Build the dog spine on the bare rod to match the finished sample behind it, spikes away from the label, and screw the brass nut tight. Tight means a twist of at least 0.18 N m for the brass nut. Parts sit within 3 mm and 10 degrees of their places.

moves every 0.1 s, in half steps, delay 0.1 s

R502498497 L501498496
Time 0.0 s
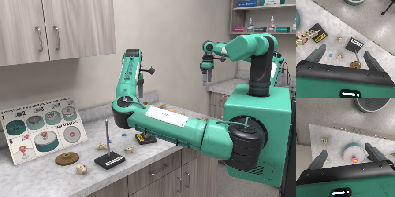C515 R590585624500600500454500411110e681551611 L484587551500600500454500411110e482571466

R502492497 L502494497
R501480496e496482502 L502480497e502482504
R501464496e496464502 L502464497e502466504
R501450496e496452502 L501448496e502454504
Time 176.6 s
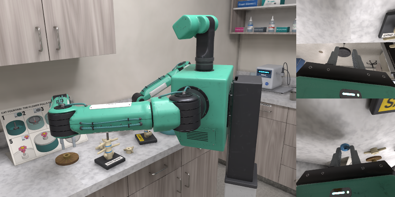C515 R454650622446582480536500407026e563568665 L409630513520589459590500543038e432572448

R468422443500478500500
R471426438500478500500
R480430434500478500500
R485430434500480500500e461472488
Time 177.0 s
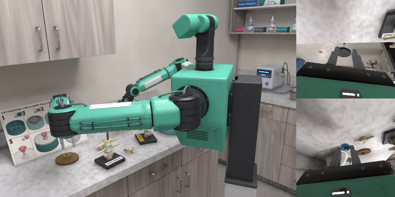C515 R448634611450582472549501413026e556562664 L409630513520589459590500543038e432572448

R490430430500484500500
R493434427500486500500
R499440422500488500500
R506446419500490500500e462470484
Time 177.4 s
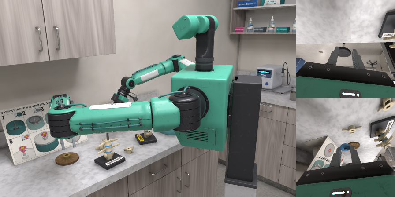C515 R446621596454582466559501420026e549556661 L409630513520589459590500543038e432572448

R509448419500492500500
R508450416500492500500
R509456412500490500500
R510462410500490500500e452472474
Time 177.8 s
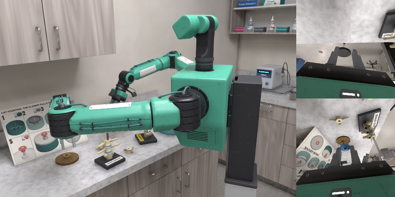C515 R447610579456582464564501423026e541550657 L409630513520589459590500543038e432572448

R520466410500492500500
R528468411500492500500
R528472411500492500500
R520478410498492499500e448474463
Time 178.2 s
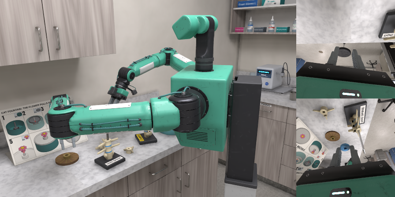C515 R451603561458582461569501428026e532543652 L409630512520589459590500543038e432572448

R501490413
R482502421
R476510442
R482506464
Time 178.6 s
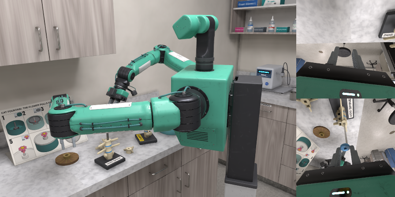C515 R450603543460583460571500429026e520540642 L409630512520589459590500543038e432572448

R492502484
hold
R504498501
hold
